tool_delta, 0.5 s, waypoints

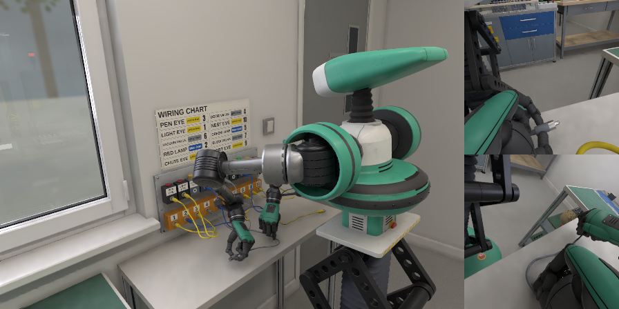R 141 652 1055, 2 100 -1, -40 0 -91, 0, tips 21 44 80, 17 48 124, 6 44 74, -10 40 66, -22 38 60. L -24 632 884, -38 85 -37, -71 0 71, 2, tips 18 -34 106, 19 -58 108, 7 -44 63, -10 -42 57, -22 -42 51. Base. Camera 666, -1 27 96, 100 5 0

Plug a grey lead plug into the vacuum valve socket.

R500500501t501500500i499501500m500500500r500500500l500500500 L511499506500500500498t500497498i501505497m500500500r500500500l500500500
